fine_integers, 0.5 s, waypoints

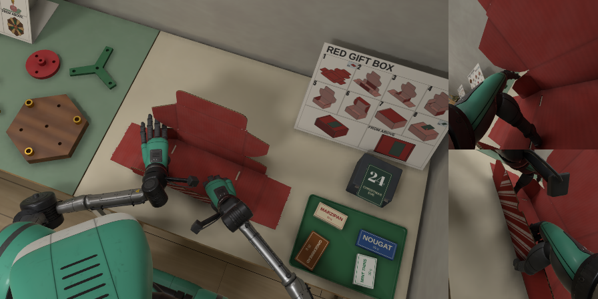R 428 -95 15, 3 2 -100, 73 68 4, 56, tips 15 16 123, 21 88 125, 3 85 124, -12 86 122, -28 88 109. L 524 106 39, 42 19 -89, -80 -38 -46, 96, tips 16 31 113, 21 -117 119, 4 -154 102, -17 -145 98, -39 -123 85. Base. Camera 91 -219 1226, 38 12 -92, 34 -94 2
42795,-9503,1481,12436,28654,478,5620,1514,1554,12342,2054,8821,12464,320,8526,12390,-1238,8626,12171,-2750,8814,10875,52404,10583,3940,-22923,14579,-3650,9600,1579,3092,11343,2130,-11691,11872,423,-15408,10156,-1735,-14461,9758,-3852,-12321,8457,0,0,0

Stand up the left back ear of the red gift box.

42515,-9814,-300,12504,28881,-134,6091,1551,908,12392,2093,8508,12524,363,8518,12455,-1234,8647,12172,-2750,8808,10877,52750,10760,2299,-22742,14505,-3634,9600,1979,2992,11443,1950,-11645,11847,398,-15763,9663,-1739,-14453,9763,-3844,-12325,8451,-1,-2,-1
